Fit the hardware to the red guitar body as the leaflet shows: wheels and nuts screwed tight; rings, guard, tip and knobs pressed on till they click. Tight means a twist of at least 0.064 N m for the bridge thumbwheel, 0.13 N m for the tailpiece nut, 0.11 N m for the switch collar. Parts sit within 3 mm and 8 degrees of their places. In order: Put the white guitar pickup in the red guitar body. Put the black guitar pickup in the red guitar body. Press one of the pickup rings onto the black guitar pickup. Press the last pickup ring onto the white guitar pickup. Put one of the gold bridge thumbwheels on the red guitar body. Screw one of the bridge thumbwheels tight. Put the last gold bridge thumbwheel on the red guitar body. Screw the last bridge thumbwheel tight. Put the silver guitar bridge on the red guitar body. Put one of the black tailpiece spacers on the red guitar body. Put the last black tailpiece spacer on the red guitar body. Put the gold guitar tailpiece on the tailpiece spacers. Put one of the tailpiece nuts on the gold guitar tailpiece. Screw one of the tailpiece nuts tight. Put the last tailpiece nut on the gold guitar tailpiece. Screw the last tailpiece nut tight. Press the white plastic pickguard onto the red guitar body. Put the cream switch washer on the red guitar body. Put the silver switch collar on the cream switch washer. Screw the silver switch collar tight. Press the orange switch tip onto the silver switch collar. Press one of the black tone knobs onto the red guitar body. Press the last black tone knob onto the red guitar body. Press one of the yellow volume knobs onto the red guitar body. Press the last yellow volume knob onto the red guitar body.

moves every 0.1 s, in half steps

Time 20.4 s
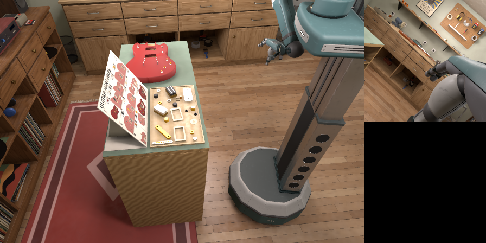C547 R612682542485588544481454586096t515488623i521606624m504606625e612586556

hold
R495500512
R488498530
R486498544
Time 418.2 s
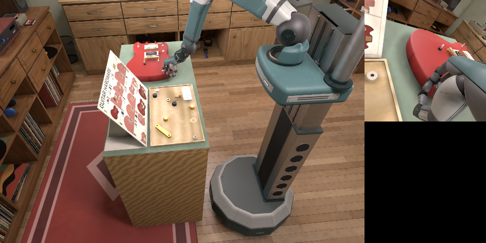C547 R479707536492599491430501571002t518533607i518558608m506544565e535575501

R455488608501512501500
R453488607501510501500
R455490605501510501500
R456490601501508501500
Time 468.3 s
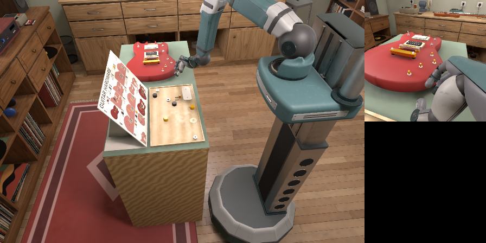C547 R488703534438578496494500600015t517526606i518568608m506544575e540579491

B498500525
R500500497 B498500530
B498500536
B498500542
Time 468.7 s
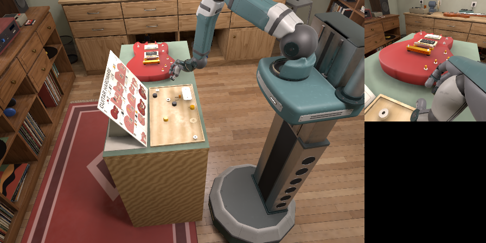C547 R480703523438578491485500599015t517526606i518568608m506544575e536579485

B497500549
B497500554
B497500558
R499500499 B496500562
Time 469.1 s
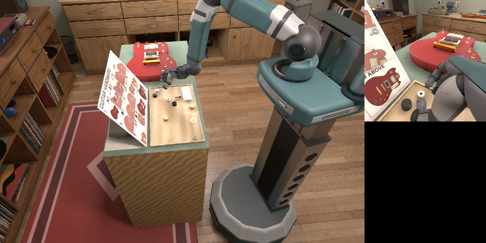C547 R470703503440578482471500596015t517526606i518568608m506544575e530579474

R499500499 B496500567
B496500572
B496500575
B495500579
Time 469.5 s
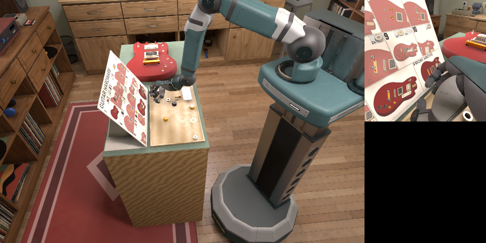C547 R460703473445578470452500588015t517526606i518568608m506544575e525579457

B495500581
B495500585
R500500497 B495500587
R500500497 B495500588
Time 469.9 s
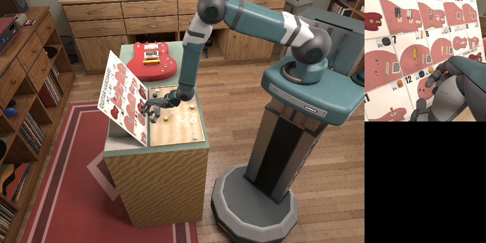C547 R457703437454578458433500574015t517526606i518568608m506544575e524579436

B495500589
B494500590
B494500591
B495500591
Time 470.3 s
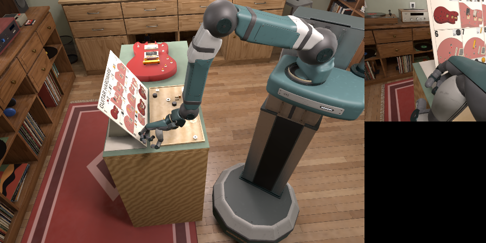C547 R463703398466578448416500554015t517526606i518568608m506544575e528579415

B495500591
B495500590
B494500589
B495500586
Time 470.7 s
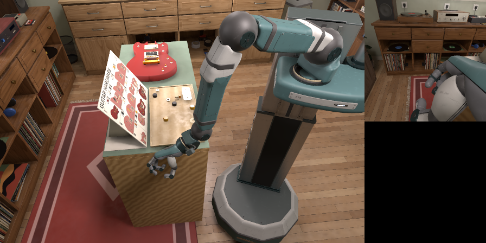C547 R479703362481578441405500531015t517526606i518568608m506544575e538579395

B495500584
B495500581
B495500577
B495500574
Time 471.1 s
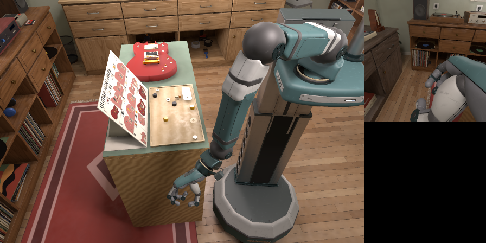C547 R501703334495578438400500508015t517526606i518568608m506544575e551579380

B495500571
R500500500 B496500567
B496500562
B497500556
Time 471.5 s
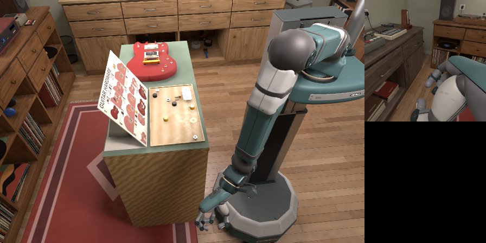C547 R523703315507578438401500489015t517526606i518568608m506544575e563579370

B497500551
R499500501 B497500545
B497500540
B498500534
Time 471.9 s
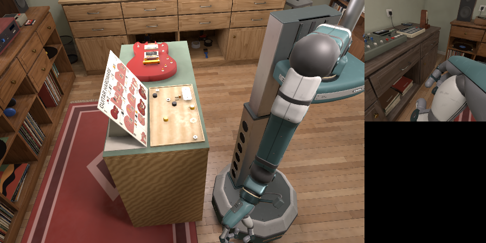C547 R541703305515578440403500476015t517526606i518568608m506544575e573579364

B498500528
B498500522
R499500499 B499500516
R497500500 B500500509
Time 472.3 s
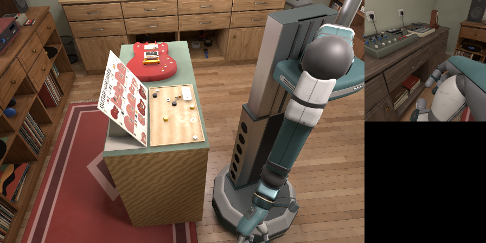C547 R550703301519578441405500469015t517526606i518568608m506544575e579579362

B499500502
R500500500 B495500493
B489500482
B483501470
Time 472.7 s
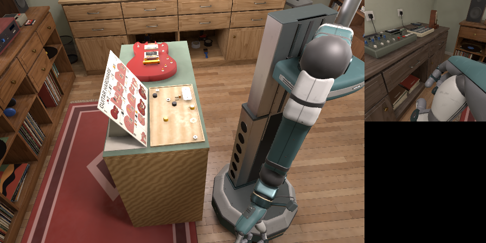C547 R547703304518578441404500471015t517526606i518568608m506544575e577579365

R497498503499502499500 B476501460
B470501451
B465502443
R499498504 B460502433
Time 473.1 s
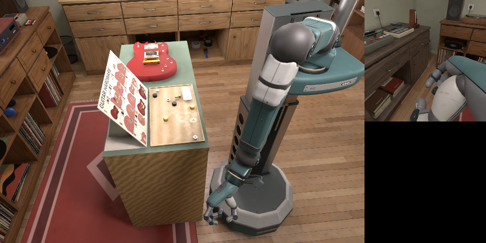C547 R525703326509578438401500485015t517526606i518568608m506544575e563579382

B457503428
B454503423
B452504419
R500500500 B451504418
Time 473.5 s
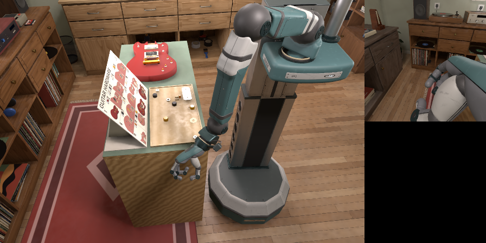C547 R497703368496578438400500507015t517526606i518568608m506544575e546579414

B451504417
B453504421
B454503424
B458503430
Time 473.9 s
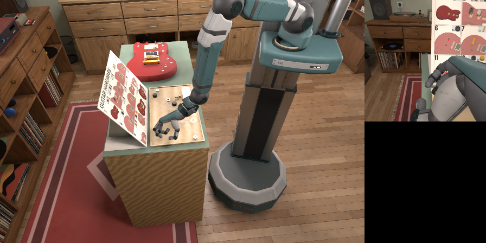C547 R478703417481578440405500530015t517526606i518568608m506544575e537579451

B462503436
B467502443
R501500499 B472502454
R501500499 B478501464
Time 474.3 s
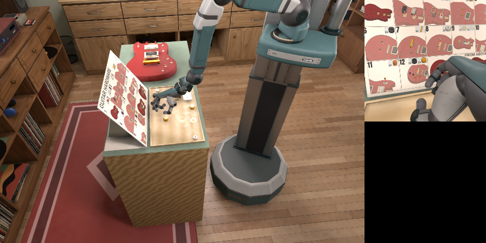C547 R472703451472578444410500544015t517526606i518568608m506544575e535579478

R500500497 B485501475
B492501486
R500500497
R500500497
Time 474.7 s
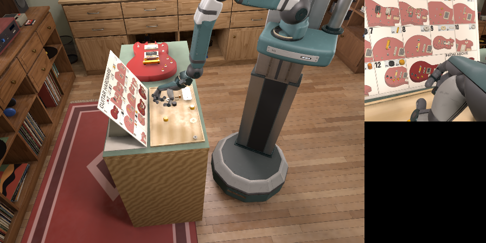C547 R472703465469578445413500550015t517526606i518568608m506544575e536579486

hold
hold
hold
hold
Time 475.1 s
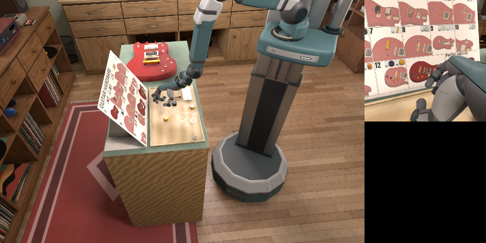C547 R471703465469578446413500550015t517526606i518568608m506544575e536579486

hold
R498504523504502498500t500499500i499501500
R493510548510502495500
R489516574514504491500
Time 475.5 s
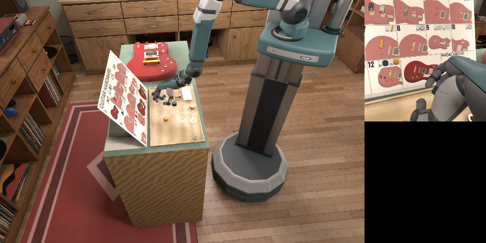C547 R471704470470580448414500551016t517526606i517569608m506544575e536579488

R487520591517504488500t500499500
R487522602518504489500
R486524607518504489500
R484524608518504489500
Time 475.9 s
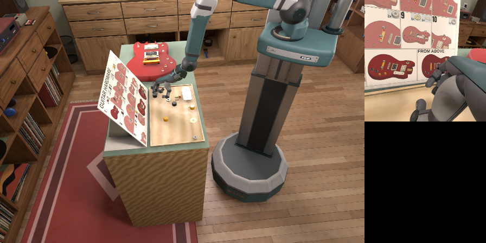C547 R468709490475588459415500553017t517525606i517569608m506544575e534580499

R487524608518502489500
R489522604517502491500
R488518595514502491500
R492514574511502494500
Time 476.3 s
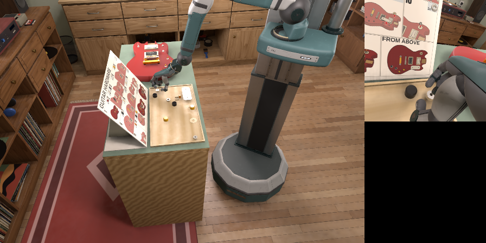C547 R466714510481593469416500554017t517525606i517569608m506544575e534584510

R494508551
R498506528504500498500
hold
hold
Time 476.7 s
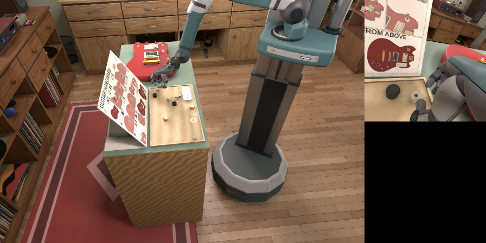C547 R465715517482595473416500554017t517525606i517569608m506544575e534585513

hold
R494502497507490495500
R488506492512480492500
R487516488515478492500
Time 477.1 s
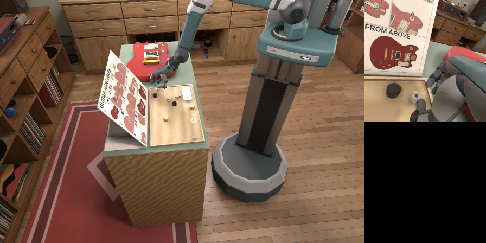C547 R464716517486596476413500549017t517525606i517569608m506544575e534586513

R491526489511482494500
R494530495507490495500
R499528499
R500516500
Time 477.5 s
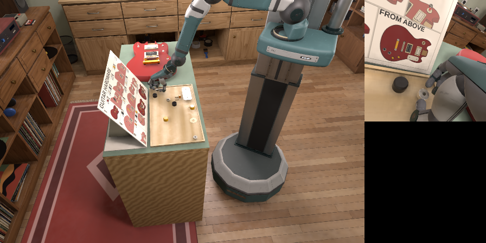C547 R463721516492598480409501541017t517525606i517569608m506544575e532591512

hold
hold
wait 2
Rt501505500i501495500
hold
